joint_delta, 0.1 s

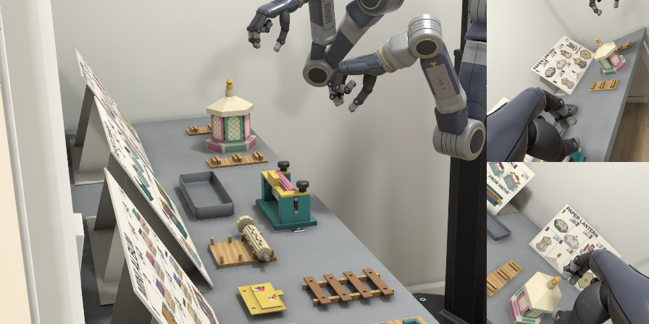R joints 69 47 -34 139 49 -111 19, 378 -310 273, 25 -3 -97, 96 -8 26, 44, tips 15 18 124, 24 77 125, 6 76 125, -10 40 66, -21 39 59. L joints 12 29 5 113 57 -110 -39, 441 130 210, 17 -30 -94, -47 81 -34, 16, tips 15 -31 125, 23 -63 126, 7 -62 125, -10 -40 66, -21 -39 59. Torso joints 568. Base. Camera 1459 1535 630, -45 -84 -30, -87 48 -4

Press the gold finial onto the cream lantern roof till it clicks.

R513504501507522500507501t500500500i500500500m500500500r500500500l500500500 L500501500499500500501501t500500500i500500500m500500500r500500500l500500500 B500500500
